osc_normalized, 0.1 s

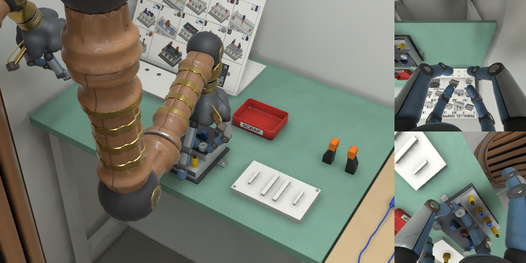R 495 -66 80, -1 0 -100, -29 96 0, 18, tips 0 -19 178, 122 0 174, -1 19 178, -126 0 173. L 380 304 221, 46 6 -88, -72 61 -33, 50, tips 0 35 179, 35 0 179, 0 -35 179, -34 0 179. Base. Camera -348 -800 1102, 56 50 -66, 67 -74 0

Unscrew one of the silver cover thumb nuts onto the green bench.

[-0.006, -0.001, 0.000, -0.004, 0.006, 0.284, 0.97, 0.000, 0.000, 0.000, -0.013, 0.000, 0.002, 0.007, -0.002, -0.002, 0.000, 0.000, 0.000, 0.000, 0.000, 0.000, 0.000, 0.000, 0.000, 0.50, 0.000, 0.000, 0.000, 0.000, 0.000, 0.000, 0.000, 0.000, 0.000, 0.000, 0.000, 0.000, 0.000, 0.000, 0.000]
